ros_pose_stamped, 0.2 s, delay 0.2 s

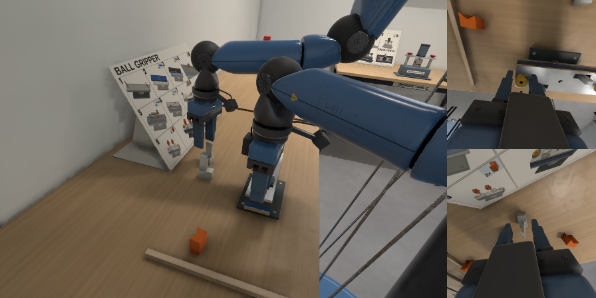R 511 -119 73, 0 0 -100, -25 -97 0, 42. L 320 52 90, 0 2 -100, -9 -100 -2, 37. Base. Camera 292 459 426, 23 -82 -52, -95 -30 6
right_pose: {position: {x: 0.5108, y: -0.1194, z: 0.0731}, orientation: {x: -0.992, y: 0.127, z: 0.000, w: 0.000}}
right_gripper: {position: 0.0423}
left_pose: {position: {x: 0.3197, y: 0.0516, z: 0.0900}, orientation: {x: -0.999, y: 0.047, z: 0.003, w: 0.009}}
left_gripper: {position: 0.0368}
base: {forward: 0.0000, left: 0.0000, turn_left: 0.000}

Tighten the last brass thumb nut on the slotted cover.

right_pose: {position: {x: 0.5109, y: -0.1194, z: 0.0730}, orientation: {x: -0.992, y: 0.127, z: 0.000, w: 0.000}}
left_pose: {position: {x: 0.3198, y: 0.0516, z: 0.0898}, orientation: {x: -0.999, y: 0.047, z: 0.003, w: 0.009}}
left_gripper: {position: 0.0307}
base: {forward: -0.0001, left: 0.0000, turn_left: 0.000}
